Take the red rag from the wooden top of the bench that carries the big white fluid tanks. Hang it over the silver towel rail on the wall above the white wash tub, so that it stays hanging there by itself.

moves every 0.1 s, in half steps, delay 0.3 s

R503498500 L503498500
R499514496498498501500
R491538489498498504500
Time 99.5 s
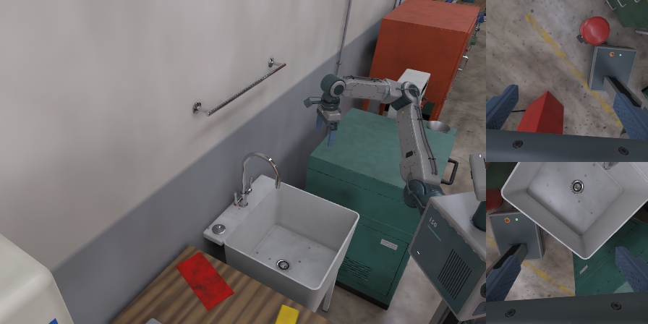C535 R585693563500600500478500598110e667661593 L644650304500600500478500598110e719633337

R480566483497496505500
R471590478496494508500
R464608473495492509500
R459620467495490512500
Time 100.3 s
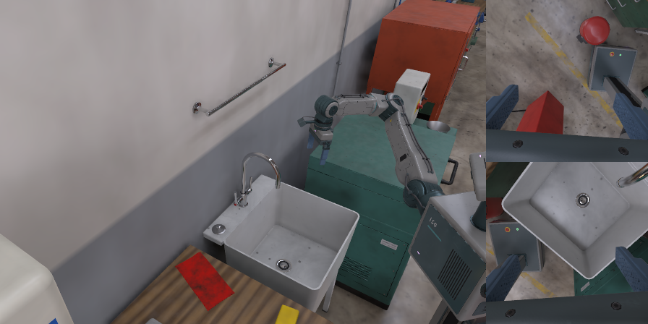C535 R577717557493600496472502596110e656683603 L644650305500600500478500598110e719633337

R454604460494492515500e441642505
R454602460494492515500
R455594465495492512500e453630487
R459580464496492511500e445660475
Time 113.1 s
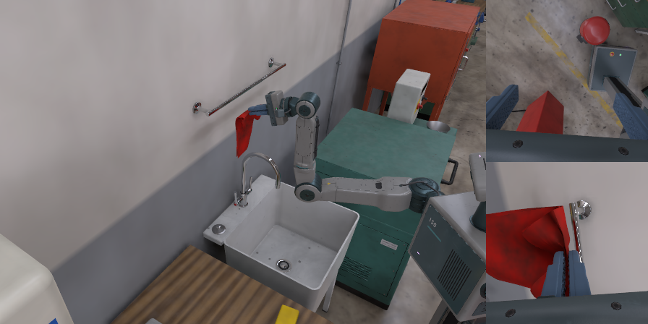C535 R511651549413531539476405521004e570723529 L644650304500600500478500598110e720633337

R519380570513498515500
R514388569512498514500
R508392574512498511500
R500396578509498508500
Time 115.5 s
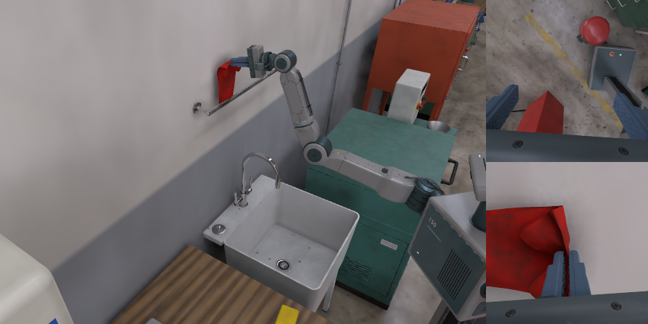C535 R492634595411520540483402511004e578702550 L644650304500600500478500598110e720633337

R566556460493500488500
R579540452491500486500
R582544452490500485500
R573558457490500485500
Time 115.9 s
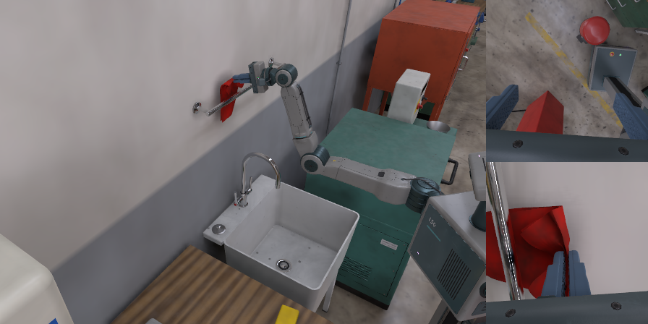C535 R497649592412527539477404515004e579716556 L644650305500600500478500598110e720633337

R551576470490500485500
R528586484490500485500
R510582497491498486500
R500566503494498490500
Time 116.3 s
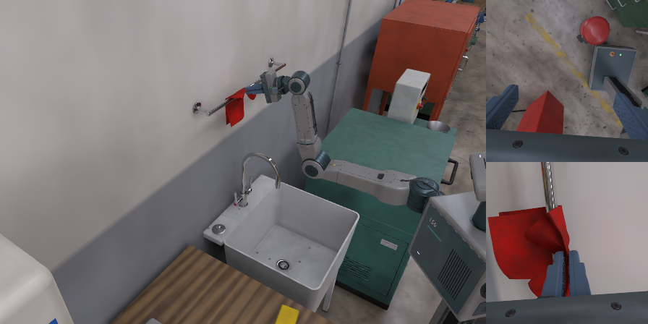C535 R509658584415536538469407520004e582725560 L644650304500600500478500598110e720633337

R500540503
hold
hold
R503498497
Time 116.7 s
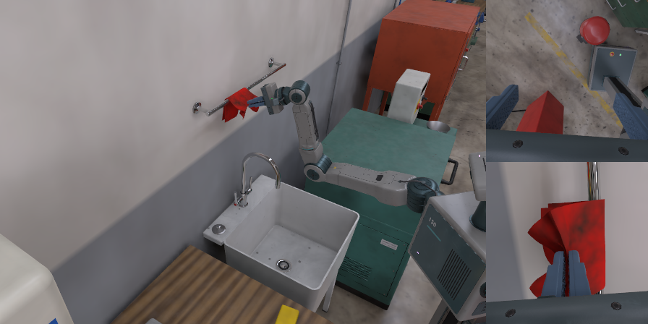C535 R509671584417543535463410523004e586731565 L644650305500600500478500598110e720633337

hold
hold
hold
hold
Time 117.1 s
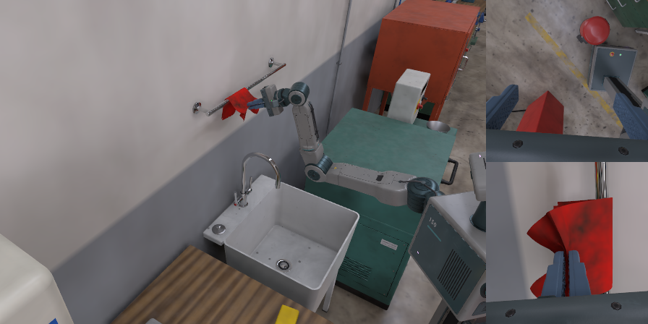C535 R510671584417543535463410523004e587732566 L644650304500600500478500598110e720633337

hold
hold
hold
hold
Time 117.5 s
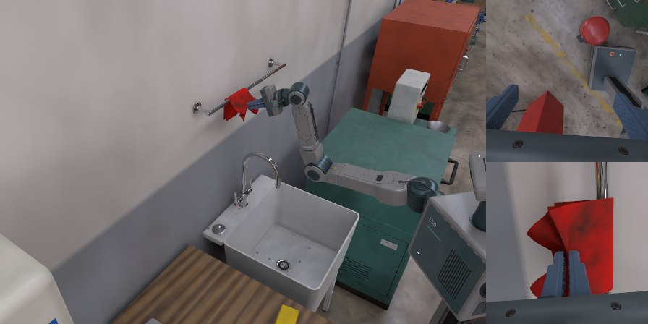C535 R509671584417543535463410523004e587732566 L644650305500600500478500598110e720633337

hold
hold
hold
hold
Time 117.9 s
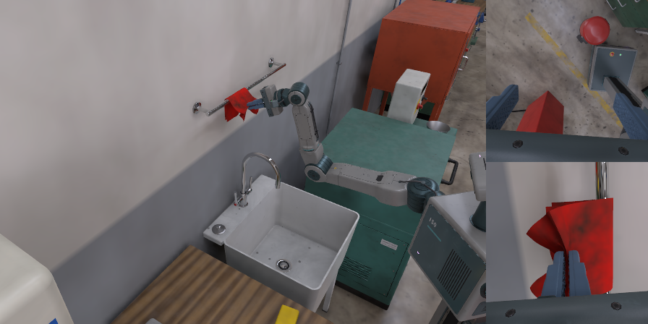C535 R510671584417543535463410523004e587732566 L644650304500600500478500598110e720633337

hold
hold
hold
hold
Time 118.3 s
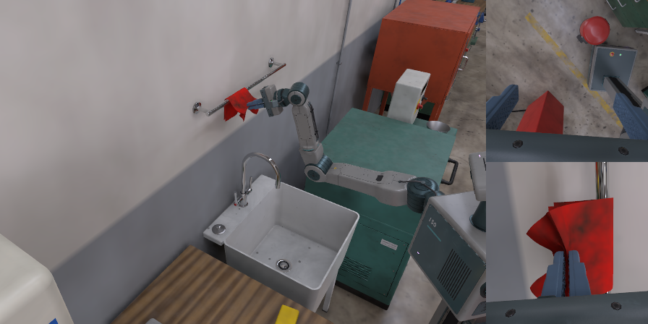C535 R509671584417543535463410523004e587732566 L644650305500600500478500598110e720633337

hold
hold
hold
hold
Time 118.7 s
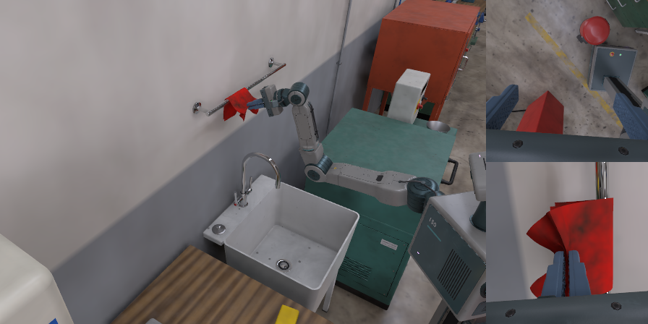C535 R509671584417543535463410523004e587732566 L644650305500600500478500598110e720633337

hold
hold
hold
R504498499500500500540
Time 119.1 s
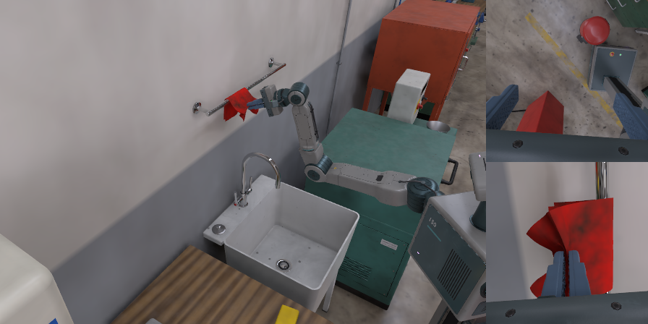C535 R510671584417543535463410523004e587732566 L644650305500600500478500598110e720633337

R504498499500500500540
R504498499500500500540
R503496500500500500540
R503496500500500500540
R503496500500500500526
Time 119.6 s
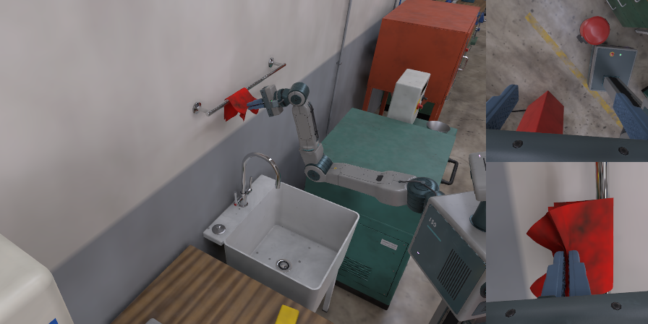C535 R510671584417543535463410523004e587732566 L644650305500600500478500598110e720633337

hold
hold
hold
hold
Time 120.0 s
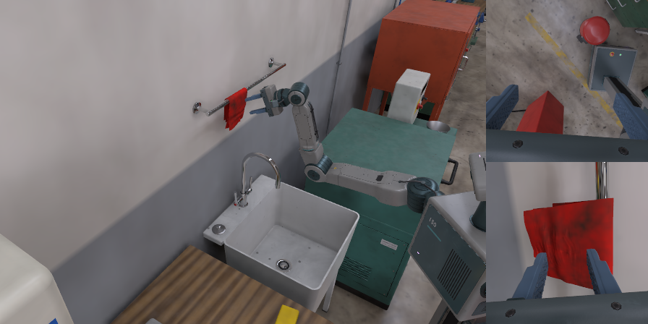C535 R510671584417543535463410523044e587732565 L644650305500600500478500598110e720633337

R513494494503500503540
R531486481505500509540
R554478468511500517539
R576468457515500524500
